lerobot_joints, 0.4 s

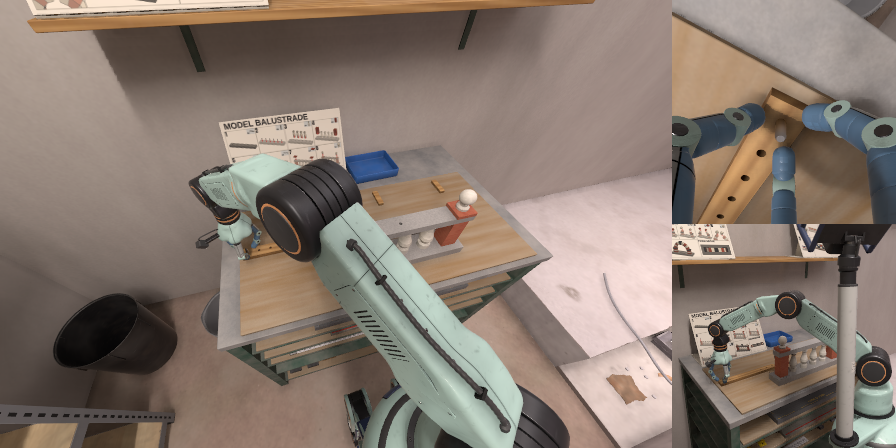R joints -35 48 66 -5 60 37, 508 363 42, 0 0 -100, 100 1 0, 32, tips 0 -24 146, 20 12 146, -21 12 147. Torso joints 280. Base. Head -14 50. Camera 47 191 646, 62 -16 -77, -24 -97 0
{"j1.pos": -34.9, "j2.pos": 48.1, "j3.pos": 65.7, "j4.pos": -5.0, "j5.pos": 60.2, "j6.pos": 36.8, "grip.pos": 22, "thumb_x.pos": 0.0, "thumb_y.pos": -23.9, "thumb_z.pos": 146.2, "index_x.pos": 20.1, "index_y.pos": 11.8, "index_z.pos": 146.3, "middle_x.pos": -21.1, "middle_y.pos": 12.1, "middle_z.pos": 146.6, "t1.pos": 280.0, "forward.pos": 0.0, "left.pos": 0.0, "turn_left.pos": 0.0, "pan.pos": -14.0, "tilt.pos": 49.9}

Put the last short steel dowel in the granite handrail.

{"j1.pos": -34.9, "j2.pos": 47.3, "j3.pos": 67.2, "j4.pos": -5.0, "j5.pos": 59.4, "j6.pos": 36.9, "grip.pos": 16, "thumb_x.pos": 0.0, "thumb_y.pos": -19.9, "thumb_z.pos": 146.2, "index_x.pos": 16.1, "index_y.pos": 9.9, "index_z.pos": 146.3, "middle_x.pos": -17.1, "middle_y.pos": 10.1, "middle_z.pos": 146.6, "t1.pos": 280.0, "forward.pos": 0.2, "left.pos": -0.1, "turn_left.pos": 0.0, "pan.pos": -14.0, "tilt.pos": 50.0}
